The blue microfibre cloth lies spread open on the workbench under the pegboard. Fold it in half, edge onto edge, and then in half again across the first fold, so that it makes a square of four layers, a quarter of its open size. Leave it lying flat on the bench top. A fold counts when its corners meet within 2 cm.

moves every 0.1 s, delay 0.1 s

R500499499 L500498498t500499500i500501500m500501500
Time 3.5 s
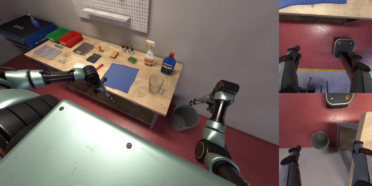C558 R607658318500600500409500542126t500425646i512574647m488574647e574619248 L437655337500600500591500458126t500575645i512426647m488426647e378565294

L500498503500507500500t500491500i500509500m500509500
L502497510500517500500t500488500i500512500m500512500
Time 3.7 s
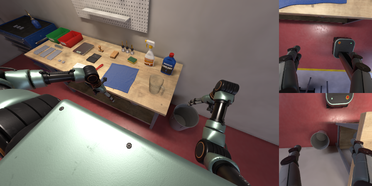C558 R607658318500600500409500542126t500425646i512574647m488574647e574619248 L437654337500600500590500456126t500574646i512427647m488427647e378565294

L504496514500524500500t500489500i500511500m500511500
L504496517501528500500t500492500i500511500m500511500
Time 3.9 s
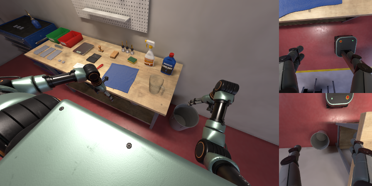C558 R607658318500600500409500542126t500425646i512574647m488574647e574619248 L438654341500600499579499439109t500564646i512438647m488438647e380579289

R501500498 L505496522501534500500t500493500i500511500m500511500
L506496525500539501500t500494500i500511500m500511500
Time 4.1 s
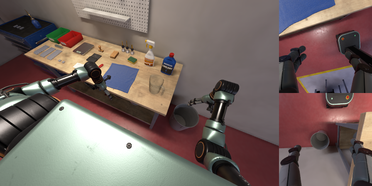C558 R607658318500600500409500542126t500425646i512574647m488574647e575619248 L439653345501600500567500426102t500561646i512442647m488442647e382584289

L507495527500543501500t500494500i500511500m500511500
L507495528501544500500t500494500i500511500m500511500
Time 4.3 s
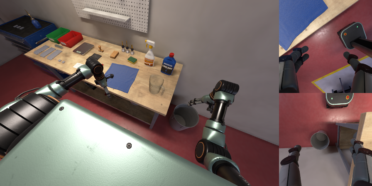C558 R607658318500600500409500542126t500425646i512574647m488574647e575619248 L440653351500600499542499409091t500557646i512449647m488449647e388594289

L506495528501545500500t500493500i500511500m500511500
L506495528501545500500t500492500i500511500m500511500
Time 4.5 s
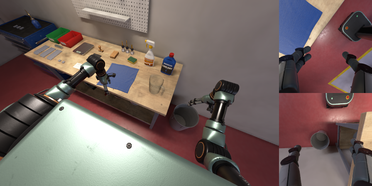C558 R607658318500600500409500542126t500425646i512574647m488574647e574619248 L441652357500600500509500400081t500553646i512455647m488455647e395601291

L507495528501544500500t500491500i500512500m500512500
L507495528501545500500t500491500i500512500m500512500
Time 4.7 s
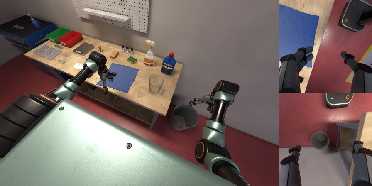C558 R607658318500600500409500542126t500425646i512574647m488574647e574619248 L443651364501600500476500403070t500549646i512461647m488461647e401605295

L506495528501544501500t500491500i500512500m500512500
L506495528501544501500t500491500i500506500m500506500
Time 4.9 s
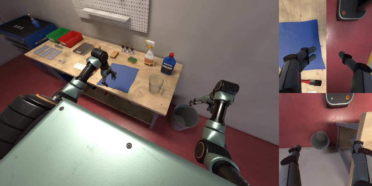C558 R607658318500600500409500542126t500425646i512574647m488574647e574619248 L444650370501600500445500416058t500543646i512469647m488469647e408608299

L507495528500544500500t500489500i500506500m500506500
L507495528500545500500t500488500
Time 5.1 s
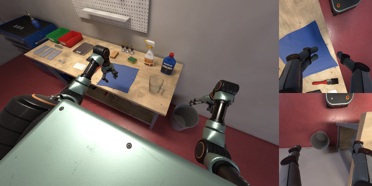C558 R607658318500600500409500542126t500425646i512574647m488574647e574619248 L445649377500600500421500439048t500538646i512473647m488473647e415609304

L506495527501544500500t500498499i500502499m500502499
L506495527501544500500t500493498i500507498m500507498
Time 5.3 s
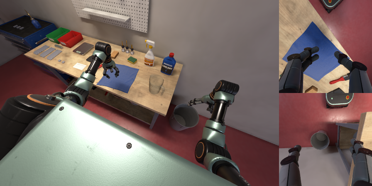C558 R607658318500600500409500542126t500425646i512574647m488574647e574619247 L447649383501600499405500468038t500531646i512475647m488475647e421608309

L507495529501545500500t500495500i500500499m500500499
L506495525501540500500t500491498i500504499m500504499
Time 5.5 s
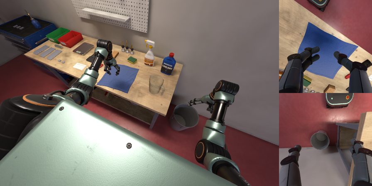C558 R607658318500600500409500542126t500425646i512574647m488574647e574619247 L448648390501600499400501501034t500529645i512478646m488478646e427607313

L504496514501524501500t500487496i500508498m500508498
L501498503501508501500t500500501i500498501m500498501
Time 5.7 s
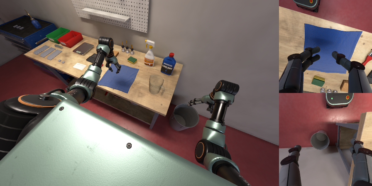C558 R607658318500600500409500542126t500425646i512574647m488574647e574619247 L449647395500600499404501527028t500524645i512479645m488479645e432604318

Lt500504502
hold
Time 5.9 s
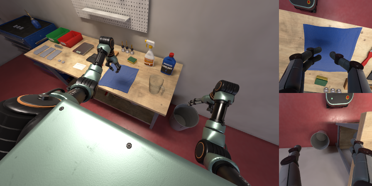C558 R607658317500600500409500542126t500425646i512574647m488574647e574619247 L449647395500600499405500530024t500521644i512481645m488481645e433603319

hold
hold
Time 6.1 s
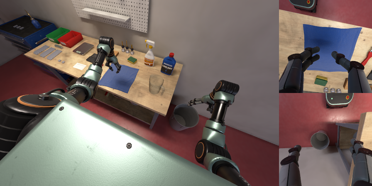C558 R607658318500600500409500542126t500425646i512574647m488574647e574620247 L449647396500600500405500530031t500525646i512477646m488477646e433603319

L501498498
hold
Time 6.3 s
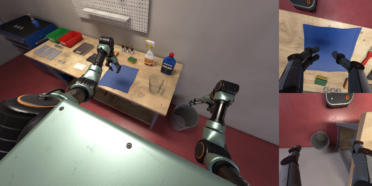C558 R607658318500600500409500542126t500425646i512574647m488574647e574619247 L449647396500600500405500530032t500525646i512476647m488476647e433603319

hold
hold
L515490511505500498500
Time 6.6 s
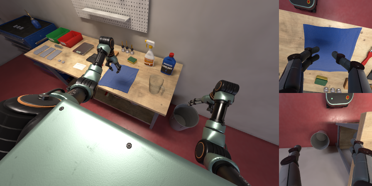C558 R607658318500600500409500542126t500425646i512574647m488574647e574619247 L449647395500600500405500530032t500525646i512476647m488476647e433603319

L532482525510500497500
L540478531511500497500
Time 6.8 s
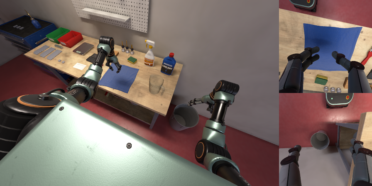C558 R607658318500600500409500542126t500425646i512574647m488574647e574619248 L452646397501600502405500530032t500525646i512476647m488476647e435603319

L540480530511500497500
R501499499 L539480530512500497500
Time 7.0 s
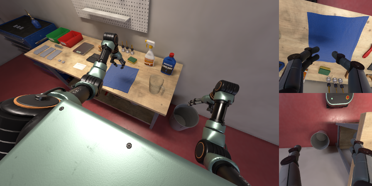C558 R607658318500600500409500542126t500425646i512574647m488574647e574619248 L460641405503599510405500530032t500525646i512476647m488476647e441601323

L538482529512500497500
L538482530512500497500
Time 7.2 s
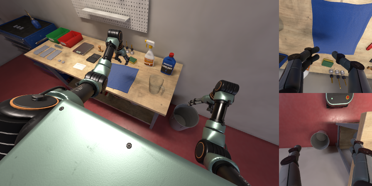C558 R607659318500600500409500542126t500425646i512574647m488574647e574619247 L468637412505598519405499530032t500525646i512476647m488476647e447598325

L538484530511499497500
L539488530511499497500
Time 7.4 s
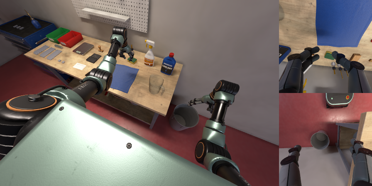C558 R607658318500600500409500542126t500425646i512574647m488574647e574619247 L477634419507596527405499530032t500525646i512476647m488476647e454594327

L537491529511500497500
L523494517508500498500
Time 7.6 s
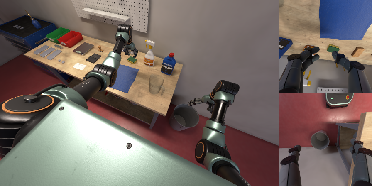C558 R607658318500600500409500542126t500425646i512574647m488574647e574619247 L486631427509593535404499529032t500525646i512476647m488476647e460589330

L507497504503500499500
hold
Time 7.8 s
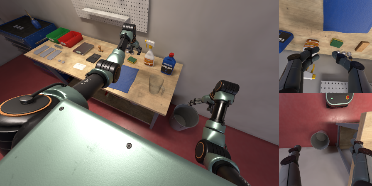C558 R606659317500600500409500542126t500425646i512574647m488574647e573619247 L491630431511591540404498529032t500525646i512476647m488476647e463585331

hold
hold
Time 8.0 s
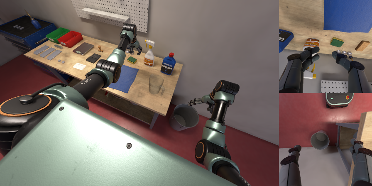C558 R606658317500600500409500542126t500425646i512574647m488574647e574619247 L492630432511591541404498529032t500525646i512476647m488476647e463585331

hold
hold
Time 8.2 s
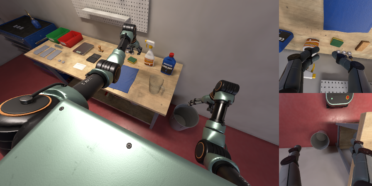C558 R607658317500600500409500542126t500425646i512574647m488574647e574620247 L492630432511591541404499529032t500525646i512476647m488476647e464586331

L499499498
hold
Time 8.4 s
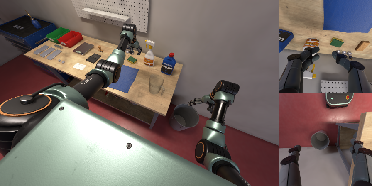C558 R607658318500600500409500542126t500425646i512574647m488574647e574619247 L492630432511591541404499529032t500525646i512476647m488476647e464586331

hold
hold
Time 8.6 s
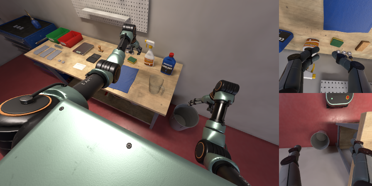C558 R607658318500600500409500542126t500425646i512574647m488574647e574619247 L491630432511591541404499529032t500525646i512476647m488476647e463586331

hold
R500501499 L500500498
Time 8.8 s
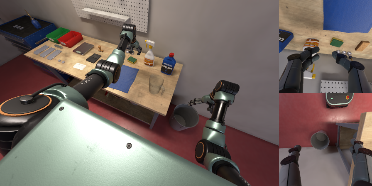C558 R607658318500600500409500542126t500425646i512574647m488574647e574619247 L491630432511591541404499529032t500525646i512476647m488476647e463586331

R500505499e501504502 L500504498e501503501
R500510499e501511502 L500510498e501509501
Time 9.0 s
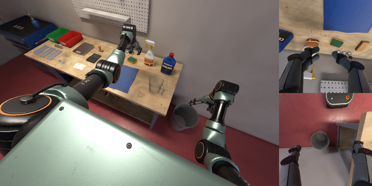C558 R607659318500600500409500542126t500425646i512574647m488574647e574619247 L491630432511591541404499529032t500525646i512476647m488476647e463586331

R500516499e501517502 L500516498e501515501
R500520499e501520501 L500520498e501518501
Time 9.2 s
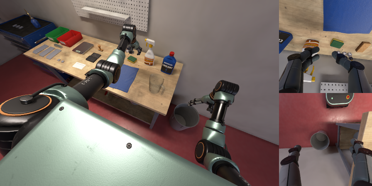C558 R607659318500600500409500542126t500425646i512574647m488574647e574619247 L491630432511591541404499529032t500525646i512476647m488476647e463586331

R500525499e500521500 L500524498e501519501
R500524499e500520501 L500523498e501518501
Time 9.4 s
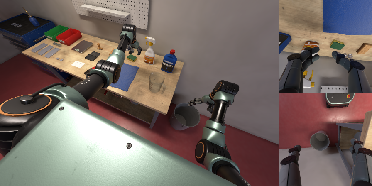C558 R607659318500600500409500542126t500425646i512574647m488574647e574618247 L491631432511591541404499529032t500525646i512476647m488476647e463585331

R499521498e500520501 L500520498e501518501
R499520498e501520501 L499520498e501518501
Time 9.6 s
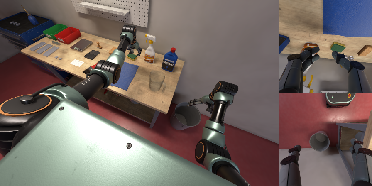C558 R607660318500600500409500542126t500425646i512574647m488574647e574618247 L491632432511591541404499529032t500525646i512476647m488476647e463585331

R500521498e501520501 L499520498e501518501
R500521499e501519502 L499520498e501518501
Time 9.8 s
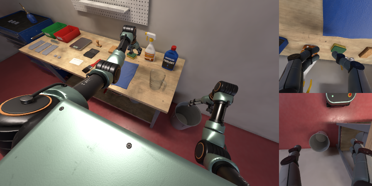C558 R607660318500600500409500542126t500425646i512574647m488574647e574619247 L491632432511591541404499529032t500525646i512476647m488476647e463585331

R500519499e501519502 L500518499e501517502
R500517499e501519502 L500517499e501517502
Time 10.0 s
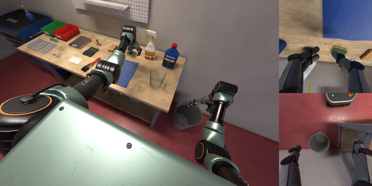C558 R607660318500600500409500542126t500425646i512574647m488574647e574619247 L491632432511591541404499529032t500525646i512476647m488476647e463585331

R500519499e501520502 L500519498e501518501
R500521499e501520502 L500521498e501519501
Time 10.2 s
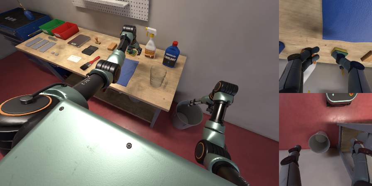C558 R607660318500600500409500542126t500425646i512574647m488574647e574618247 L491631432511591541404499529032t500525646i512476647m488476647e463585331

R500520499e501520502 L500520498e501518501
R499520499e501520502 L499519498e501518501
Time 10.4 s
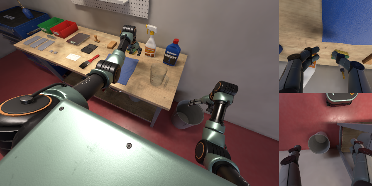C558 R607660318500600500409500542126t500425646i512574647m488574647e574618247 L492632432511591541404499529032t500525646i512476647m488476647e464585331

R499519499e501520501 L499518498e501518501
R500518499e501520502 L499517498e501518501
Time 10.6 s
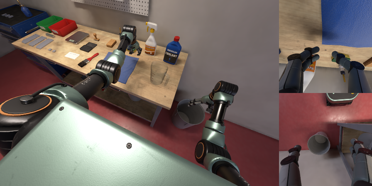C558 R607660318500600500409500542126t500425646i512574647m488574647e574619247 L491631432511591541404499529032t500525646i512476647m488476647e463585331

R500514499e502519503 L500514498e501517502
R500508499e501513502 L500508498e501510502
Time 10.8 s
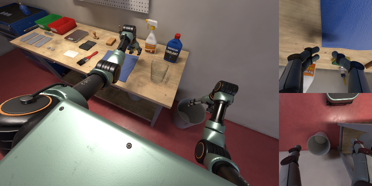C558 R607659318500600500409500542126t500425646i512574647m488574647e574618247 L491631432511591541404499529032t500525646i512476647m488476647e463585331

hold
hold
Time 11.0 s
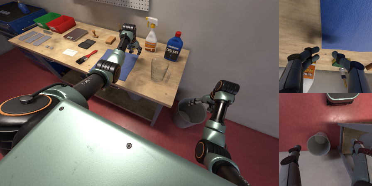C558 R607658318500600500409500542126t500425646i512574647m488574647e574619247 L491630432511591541404499529032t500525646i512476647m488476647e463586331

hold
hold
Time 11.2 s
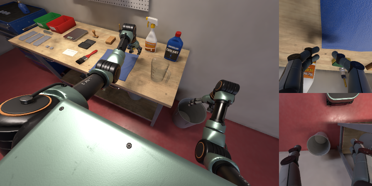C558 R607658318500600500409500542126t500425646i512574647m488574647e574619248 L491629432511591541404499529032t500525646i512476647m488476647e463586331

hold
R500500499 L499515498499502495500
